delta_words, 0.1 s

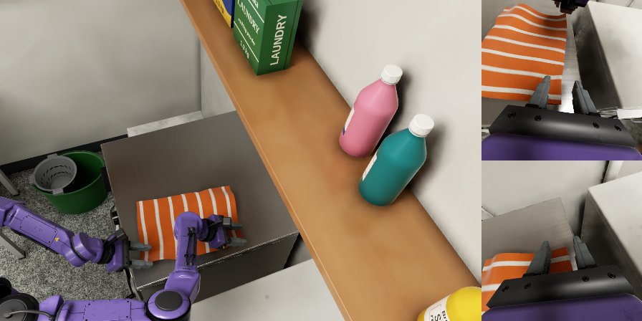R 78 1175 536, 76 62 20, 26 0 -97, 44. L -209 1174 454, 77 62 17, 21 0 -98, 44. Camera 1235, 6 82 58, 100 -7 0

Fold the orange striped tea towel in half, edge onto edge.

R left 2 down 28 away 2 tipaway 0 L left 1 down 27 away 1 tipaway 0
